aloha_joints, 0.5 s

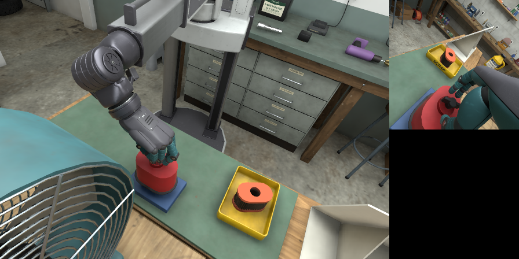R joints 0 91 259 37 -88 -86, 781 112 157, 0 1 -100, 7 100 1, 42, tips 15 18 122, 24 74 123, 6 75 122, -9 31 78, -19 32 71. Torso joints 706. Camera 1111 240 610, -70 -10 -71, -28 95 13
[0.003, 1.585, 0.259, 0.653, -1.542, -1.508, 0.45, 0.015, 0.018, 0.122, 0.024, 0.074, 0.123, 0.006, 0.075, 0.122, -0.009, 0.031, 0.078, -0.019, 0.032, 0.071, 0.706]

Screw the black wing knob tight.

[0.003, 1.585, 0.259, 0.653, -1.542, -1.508, 0.30, 0.015, 0.024, 0.122, 0.024, 0.064, 0.123, 0.006, 0.067, 0.122, -0.009, 0.031, 0.077, -0.018, 0.032, 0.071, 0.706]
